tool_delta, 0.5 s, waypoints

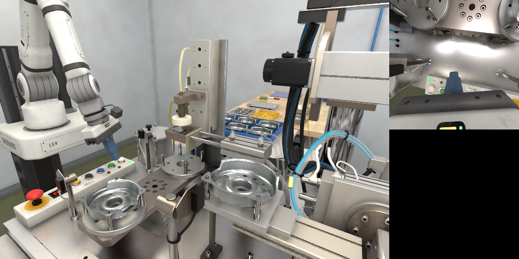R -255 325 647, 25 97 5, -33 14 -94, 0. Camera 1316, 0 34 94, 100 0 0

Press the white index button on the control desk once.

R435411541506495499501
